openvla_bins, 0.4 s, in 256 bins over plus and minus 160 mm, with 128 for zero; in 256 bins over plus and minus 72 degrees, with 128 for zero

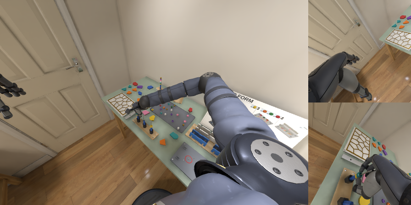R -117 85 738, 0 72 69, -58 -56 59, 8, tips 18 30 106, 18 62 108, 7 45 64, -10 42 58, -22 41 52. L -441 -1 323, 0 73 69, 51 59 -62, 96, tips 15 12 123, 21 -106 124, 4 -106 125, -13 -107 122, -28 -104 102. Base. Head -31 44. Camera 661, 0 -73 -69

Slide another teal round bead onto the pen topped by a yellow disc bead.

130 93 96 128 128 128 39 128 127 128 127 132 128 128 127 134 128 127 131 128 127 131 128 128 128 128 128 128 255 128 128 128 128 128 128 128 128 128 128 128 128 128 128 128 128 128 128 128 128
